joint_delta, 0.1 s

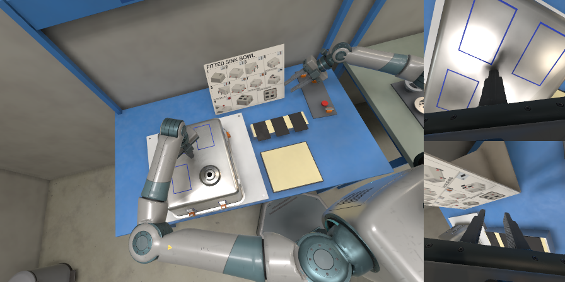R joints 54 54 -61 95 93 -54 79, 669 -239 115, 29 61 -73, -66 -42 -62, 44. L joints 77 59 -74 103 84 -96 59, 580 388 186, 0 1 -100, 28 -96 -1, 0. Torso joints 815. Base. Camera 221 351 1018, 40 -9 -91, -49 -86 -13

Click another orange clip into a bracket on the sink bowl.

R513508503429531457610500 L485499493499492517500500 T499 B500500500
